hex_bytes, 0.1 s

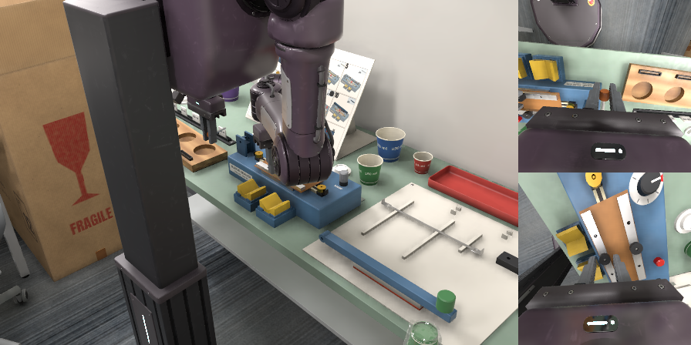R 12 682 1139, 0 100 -1, 92 0 40, 31. L -169 650 1255, 0 100 -1, -64 0 77, 17. Base. Camera 779, -3 52 85, 100 6 0

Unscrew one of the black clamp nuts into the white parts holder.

8037FF817800800800B7D800800800800800800FFE800800800
